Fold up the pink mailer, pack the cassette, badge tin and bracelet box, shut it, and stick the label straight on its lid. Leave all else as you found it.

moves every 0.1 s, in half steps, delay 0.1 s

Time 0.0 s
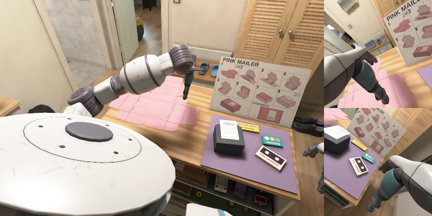C542 R634659338500600500524500597119t521486652i530630654m506630655e600525237 L528643445500600499475499403119t522514652i530370654m506370654e414628405

hold
R500494500e498490504 L500492500e510516497
R500478500e492472509 L500474500e528532488
R500460500502500499500e488454511 L500456500502500499500e540534481
R500448500e485444511 L499448498e544522477
R500446500e485442513 L499446498e546514476
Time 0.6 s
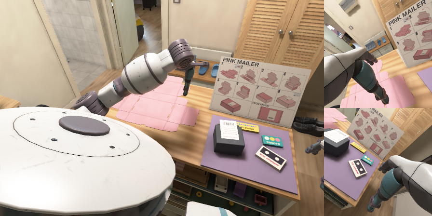C542 R634651338500600500525499597119t521486652i530630654m506630655e598516239 L528634445501600500475500403119t522514652i530370654m506370654e421634401

R500456500e492448514 L500458500e542508476
R500468500e500454516 L503472501e537508472
R501484502498500501500e508464518 L503490501499500503500e535518468
R501498502e506484515 L500506500e530526476
Le516520488
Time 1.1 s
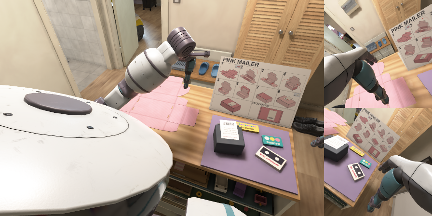C542 R634644338500600500525500597119t521486652i530630654m506630655e598506243 L528627445501600499475499403119t522514652i530370654m506370654e430638394

hold
hold
hold
B500501500
B499504498
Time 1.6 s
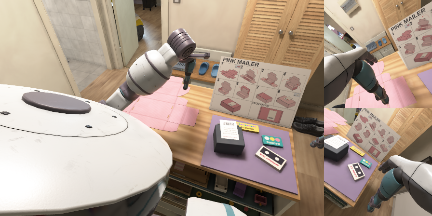C542 R634644338500600500525500597119t521486652i530630654m506630655e597506243 L528628445500600499475499403119t522514652i530370654m506370654e431639394

R500500500 L501500502 B497509496
B496515494
B494520493
B493525491
B492528490
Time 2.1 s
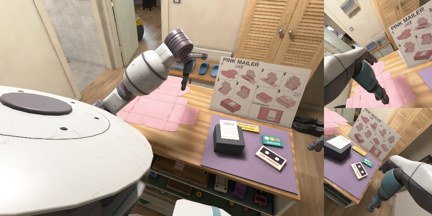C542 R627644334500600500527500596119t521486652i530630654m506630655e588506240 L523628444500600499473499404119t522514652i530370654m506370654e425639394

B492531488
B491534487
B491536487
B490536487
B490536486
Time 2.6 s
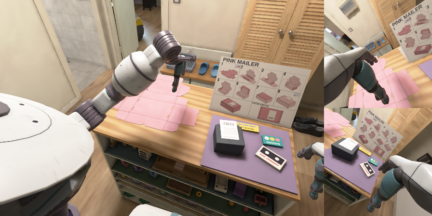C542 R611644326500600500531500595119t521486652i530630654m506630655e568506234 L513628441500600499468499405119t522514652i530370654m506370654e413639396

B490536486
B491535487
B491533488
B492530489
B493527490
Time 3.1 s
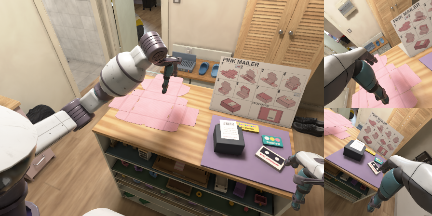C542 R595644319500600500536500593119t521486652i530630654m506630655e548506229 L503628438500600499464499407119t522514652i530370654m506370654e401639398

B494523491
B495518493
B496513495
B497508497
hold
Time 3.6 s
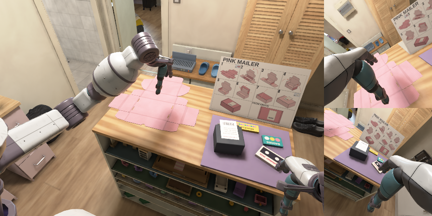C542 R587644315500600500538500592119t521486652i530630654m506630655e538506227 L498628437500600499462500408119t522514652i530370654m506370654e395639399

hold
hold
hold
hold
hold
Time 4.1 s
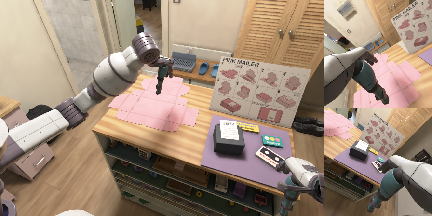C542 R588644315500600500538500592119t521486652i530630654m506630655e538506227 L498628437500600499462499408119t522514652i530370654m506370654e395639399

hold
hold
hold
hold
hold
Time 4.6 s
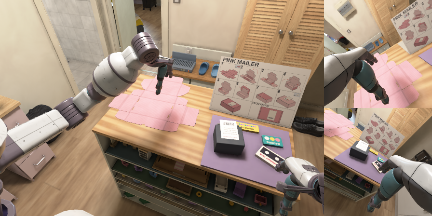C542 R588644315500600500538500592119t521486652i530630654m506630655e538506227 L498628437500600499462499408119t522514652i530370654m506370654e395639399

R503498500502500499500
R506498501504502499500
R507498499504502499500
R507498499506504498500
R510496500508504497500
R510494500508504497500
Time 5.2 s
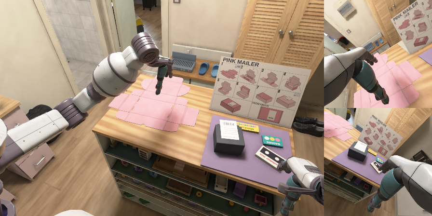C542 R589643316501600504540496591119t521486652i530630654m506630655e540509221 L498628437500600499462499408119t522514652i530370654m506370654e395639399

R512496499508504497500
R512498499508506497500
R513498500510506497500
R514498502510506497500
R513498500510506497500e513538452
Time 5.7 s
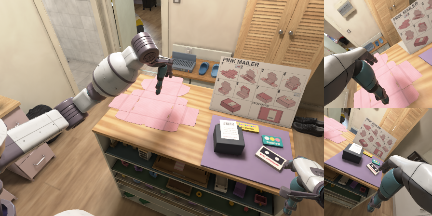C542 R593642316504599512544487589119t521486652i530630654m506630655e542516211 L498628437500600499462499408119t522514652i530370654m506370654e395639399

R511500501510506497500e515544448
R510502503510506497500e516550449
R509504505510508497500e517552454
R507506509509508498500e518556455
R503508510507506499500e519560457
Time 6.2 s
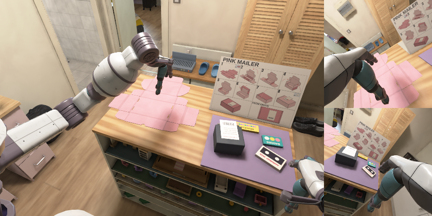C542 R596642317508597521549478584119t521486652i530630654m506630655e546529198 L498628437500600499462499408119t522514652i530370654m506370654e395639399

R500510513507504499500e519564460
R497510515507504499500e522568463
R493512521506504501500e522570467
R490512523504502502500e523572474
R484514528e525574480
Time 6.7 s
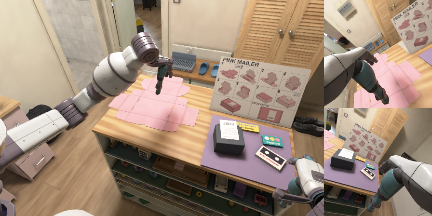C542 R595645322508596526553474581119t521486652i530630654m506630655e552547189 L498628437500600499462500408119t522514652i530370654m506370654e395639399

R481512530502500503500e526574485
R474510535502498503500e525574490
R470510539500494503500e526572497
R465508540500492503500e527570505
R461506544500490503500e527568512
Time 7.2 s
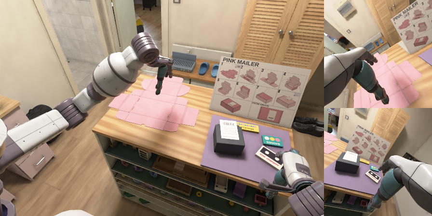C542 R588648331505596527551474582119t521486652i530630654m506630655e559566187 L498628437500600499462499408119t522514652i530370654m506370654e395639399

R456504545498490504500e528566519
R452502546498488504500e527560527
R449496548497484502500e527554527
R446494548497482502500e526552530
R445490546497482502500e525548539
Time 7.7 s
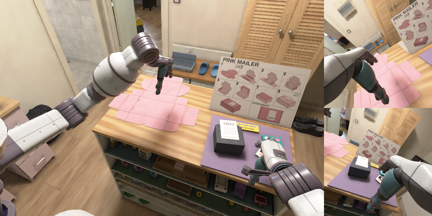C542 R575648344499597525542477588119t521486652i530630654m506630655e567582194 L498628437500600499462500408119t522514652i530370654m506370654e395639399

R444488542496482501500e524542540
R443484540494480499500e523536543
R441482539494478499500e523532543
R442482536496478498500e521528542
R442480533496478498500
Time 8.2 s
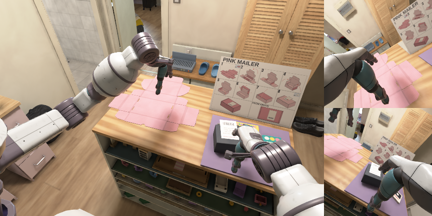C542 R560644354495598520524481595119t521486652i530630654m506630655e573592205 L498628437500600499462500408119t522514652i530370654m506370654e395639399

R443480527496478498500
R446478525496480498500
R450478521496480498500
R454478519496480495500
R457480516496482495500e511502537
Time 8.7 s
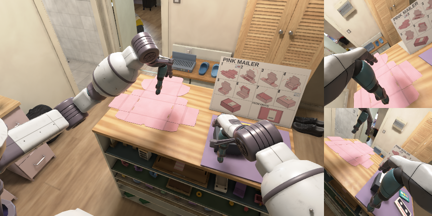C542 R545639361494599515505485599119t521486652i530630654m506630655e577596217 L498628437500600499462499408119t522514652i530370654m506370654e395639399

R460482514496482495500e512498534
R465482510498484497500e509498531
R468486508498486497500e508500529
R473484508498488497500e507496525
R478486505498490497500
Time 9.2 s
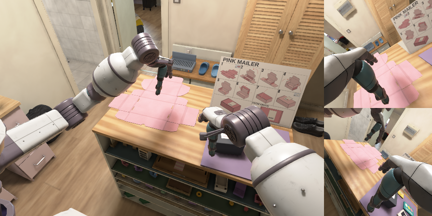C542 R535634364497599512489488599119t521486652i530630654m506630655e579595225 L498628437500600499462499408119t522514652i530370654m506370654e395639399

R482490504498490497500
R484492502499492498500
R491496502
R496498501500498500500
hold
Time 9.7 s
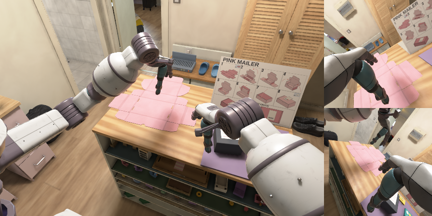C542 R531632365498599511482489598119t521486652i530630654m506630655e580595228 L498628437500600499462499408119t522514652i530370654m506370654e395639399

hold
hold
R485514542501484502500t500503501i500497501m500497500 L473518544503526495500t500497501i500503501m500504500
R470530582505470503500t500506501i500493501m500493500 L447536585507550489500t500494501i500507501m500507500
R461540605507464505500t500510501i500490501m500490500 L429550610506558488500t500491501i500510501m500510500
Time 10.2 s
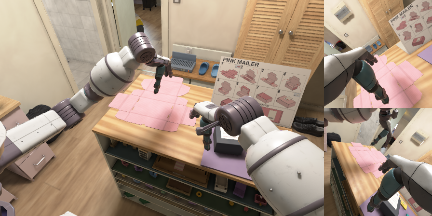C542 R528635372495599512471487595117t521489653i530626655m506627654e581597237 L493631444503600502446503416116t522511653i530374655m506374654e385642400

R462538607508464504500t500511501i500490500m500489500e506520602 L426548609506562485500i500505500m500505500
R467538600508462504500t500510500i500491500m500489500e502520606 L425544602506562485500t499495500i500504500m500505500
R469536593508462504500t500510500i500491500m500489500 L425542595509562485500t500496501i500502500m500502500
R469538593509464505500t500502500i500499500m500499500 L422544592509560485500t500489501i500507501m500504500
R468538599509464505500t500512500i500492500m500496500 L417546596506560485500t500499500i500501500m500501500
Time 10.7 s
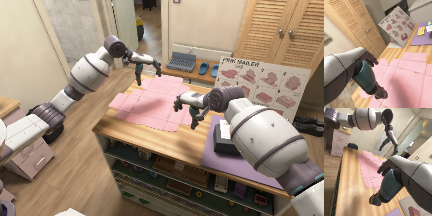C542 R518645400486598515441479578087t522504653i530612655m506611654e581604267 L474643471516599503410516460097t522500654i530383655m506381654e363646400

R469542596507464505500t500502500i500499500 L413546597506560485500t500497500i500502500m500502500
R471542589507464505500t500502500i500497500e469542606 L417546588507556487500t500505499i500497499m500499500
R476546573508470504500t500507500i500495500m500496500 L432544569505546491500m500499500
R484550554507478502500t500499500i500499500m500499500 L452548546505534493500m500499500
R492562529503488500500 L476562524503518498500
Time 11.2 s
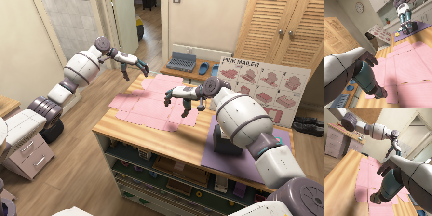C542 R511657422477596515422473556074t522512654i530606655m506607654e573616293 L456655492528596498404528506099t521501653i530382654m506382654e365638404

R499568511m500501500 L490576510
R500546503 L497552502
hold
R499496498
hold
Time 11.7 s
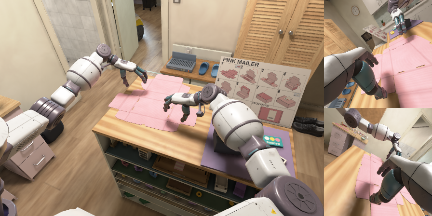C542 R510666423477596515421473554080t521508654i530608655m506608654e571621295 L454666493527596498404528508099t521502653i530382654m506382654e366641403

R500506500e502496499 L502506499
R503528500e499504498 L503528500
R503550500e496518498 L503552500
R503552500e494524499 L503552500
R501542502e496520501 L502540499
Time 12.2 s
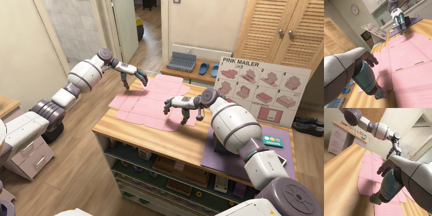C542 R511675423477596515421473555080t521508654i530608655m506608654e570624294 L455674493527596498404527508099t521502653i530382654m506382654e367644402

R501528502e496512501 L500528497
R500524500e496510501 L500524497
R498518501 L500512500
R498518501
hold
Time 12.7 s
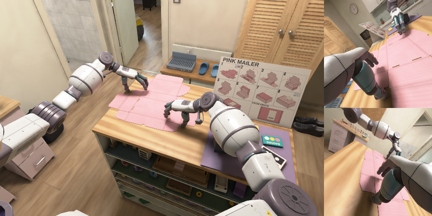C542 R511678423479597515420474555079t521508653i530608655m506608654e569625295 L455678492527596498404527508099t520501653i530382654m506382654e368645401

L501512504
Rt501498500 L501512502t502501500
R498514507 L503510498
R494512512 L507508492
R492508516 L507506489t504501501
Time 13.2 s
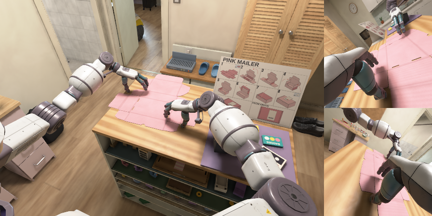C542 R510678424479597514420475555082t523505653i530608655m506608654e569625296 L455678491526597498404526508100t519503653i530382654m506382654e367646401

R491506515t499501500 L504504489
R481506505 L492504486t505499501
R467506490t498504500 L475504484
R449506477502502503500 L455506479
R434506468t501504500e510500480 L441506473498502497500
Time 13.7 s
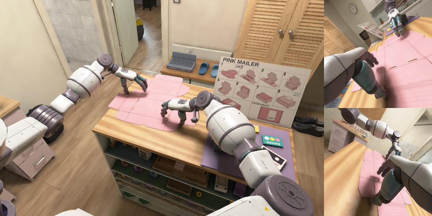C542 R504678423479597515421474555082t519506653i530608655m506608654e569625296 L451677487526596499404526508098t522500654i530382654m506382654e360651398

R429506465502502503500t502504500e510496480 L432506469
R429506464t503503500 L432506469499502498500t502503499
R429506464 L435506470499502498500
R430506463500502503500t503501501 L437504468t500502499
R430506463t503500501 L437500468499502498500
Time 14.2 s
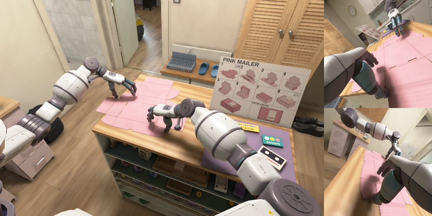C542 R485678414479596516422474556078t520510653i530608655m506608654e571624293 L434678478527596498404527510100t523502653i530382654m506382654e343658392

R428506463501502502500t503499501e503494498 L435502470t499501500
R427506463e501492502 L435502470497504500500
R429506464500502503500t504498500e500496503 L435502470t499500500
R430508463e498502504 L436500471t499500500
R432508465501502504500e496504508 L441502470t499499500
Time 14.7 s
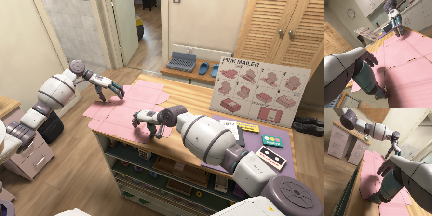C542 R467678405479596516423474558079t521509653i530608655m506608654e571621295 L416678470527596497404527511100t522503653i530382654m506382654e327662384

R442506469t503498500 L453502476499502498500
R457508478500502503500 L465502484
R479508489 L481502492498502501500
hold
hold
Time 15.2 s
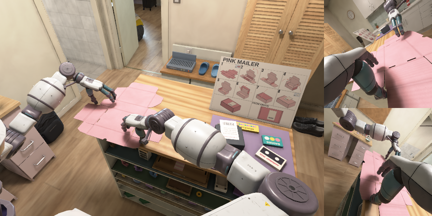C542 R458678400479596516423474559081t521507653i530608655m506608654e570621297 L408678466527596497405527513100t521502653i530382654m506382654e320663381

hold
R504488492 L502480503
R512468486 L505460506
R516454485t499500500 L508450507e501476517
R513454490 L504454499498498497500
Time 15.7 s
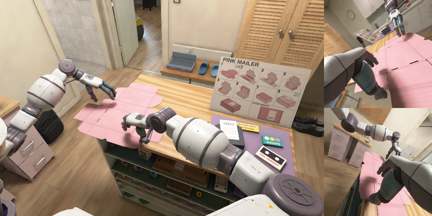C542 R460672398478596517424473559081t524507653i530608655m506608654e572619294 L409671467527596496405527513100t521502653i530382654m506382654e321660383

R489460529496498495500t498501500 L473464478484486487500
R460468569490494487500e461470599 L441478455469472474500
R444472590489492483500e445466625 L421490448463466466500
R444472590489494483500t499500500e438466618 L417494446462466464500e411542400
R452474581490496485500e434468608 L423496441463468466500e414536394
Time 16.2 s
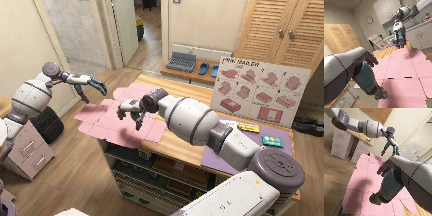C542 R452664414488599508419485557080t522507653i530608655m506608654e562612316 L396664455550585483414547482100t521502653i530382654m506382654e304667367

R457470577492496486500e433464599 L430490440465468469500e447554391
R462494568493494488500e434480585 L426498439465468469500e494588383
R466524560494496489500e439496568 L419504439463468466500e509594373
R476552544497498492500e456514545 L415510437462466464500e496574363
R488570520e476530519 L413510431460466465500e487558355
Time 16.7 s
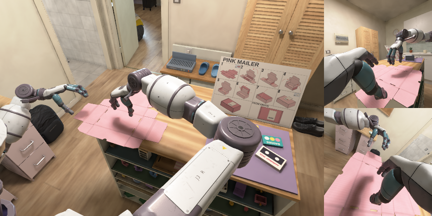C542 R443666430498600501416498554080t521507653i530608655m506608654e546609336 L377662439578559479442557441100t521502653i530382654m506382654e298685335

R498560501502500499500 L430520438468472466500e504550372
R502532496 L462540458481486469500e533550410
L487542480491496476500e541538452
L499526496
hold
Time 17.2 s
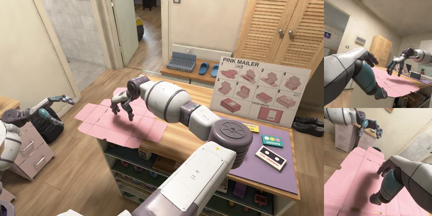C542 R442674431498600501416498554080t521507653i530608655m506608654e544612337 L367668430592536483464556426100t521502653i530382654m506382654e303696314

L499502498500500500500
hold
R502500499
L501500502
R503502500
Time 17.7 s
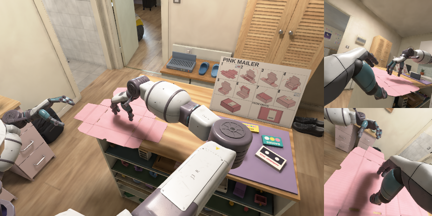C542 R442674431498600501416498554080t521507653i530608655m506608654e545613337 L367668430592536483464556426100t521502653i530382654m506382654e303696314

hold
hold
hold
R503516508500498500500 L510528503503500490500
R508532514500496500500 L518558504505500481500
R508538514 L525574506505502478500
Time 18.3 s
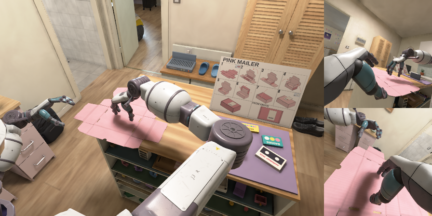C542 R443676432498600501415498553080t521507653i530608655m506608654e544615337 L368672430593532484467559426100t521502653i530382654m506382654e310700313

R505528509 L525564506507502479500
R501522502 L517540502504500486500
R500520497 L504514499
R500522497
hold
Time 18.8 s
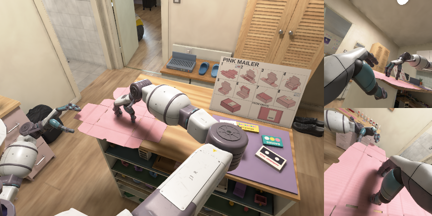C542 R444680433499600501415499552081t520507653i530608655m506608654e542617338 L372682431597520485475566429100t521502653i530382654m506382654e320704313

hold
Rt502501500
Rt502501501i500501500
Rt503501501i500501499
Rm500501500
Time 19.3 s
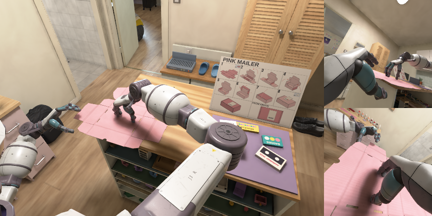C542 R444680433500600501415499552081t520507653i530608655m506608654e542617338 L372682431597521484475565429100t521502653i530382654m506382654e320704313

Rt503501501 L501502504
hold
Rt503501501i500500501
Rm499501501 L500500503
Rt504501500
R503524500t502501500i500497500m500499500 L513500500
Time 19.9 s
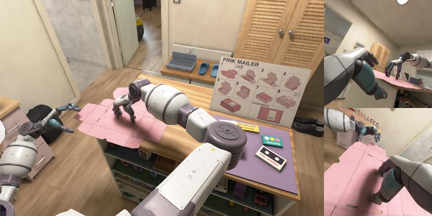C542 R444680433500600501414500552081t520507654i530609655m506608654e542617338 L372682431597521484475565429100t521502653i530382654m506382654e320704313

R503528500501500504500t501506500i500494500m500498500 L533502494
R504530499t501512500i500492500m500496500 L547502488
Rt501510500i500494500m500497500 L551502488
Rt501508500i500496500m500498500 L553502486
Rt501506500i500499500 L553502489
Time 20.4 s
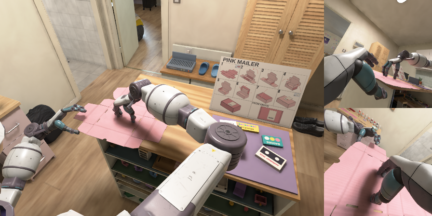C542 R444680433500600500414499552077t521508653i530605655m506606654e542617338 L384682427597521484474565429100t521502653i530382654m506382654e325707310

Rt501504500i499500500m500501500 L553502489
Rt501503500i500501500 L551502488
Rt501502500m500502500 L550500489
Ri500502500 L547494491498500501500
Rt501501501 L536484494498500504500
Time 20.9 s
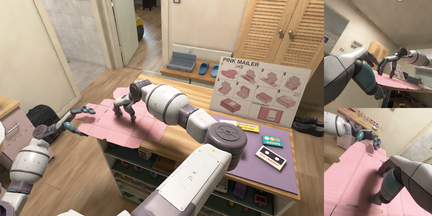C542 R444681433499600500414499552078t521508653i530605655m506607654e542617338 L397681423596521484474565429100t521502653i530382654m506382654e330709307

L522470498498498507500e478494502
L515462503494498512500
L517462509492498519500t501499500
Rt501501500i500503500 L523464513491498525500
L528468513489498531500t505496501
